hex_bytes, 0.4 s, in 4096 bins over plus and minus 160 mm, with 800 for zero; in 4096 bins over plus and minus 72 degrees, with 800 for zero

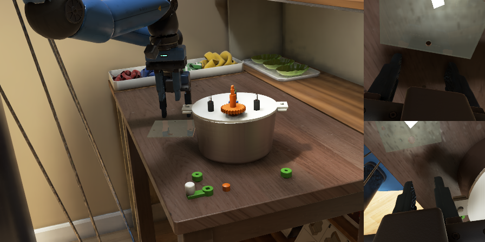R -55 314 1003, 0 100 1, 99 0 -13, 30. L -49 427 1184, 1 100 0, -99 1 13, 65. Base. Camera 447, -3 36 93, 100 8 0

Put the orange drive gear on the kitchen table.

56CB6E4A1800800800AEB800800800800800800501800800800
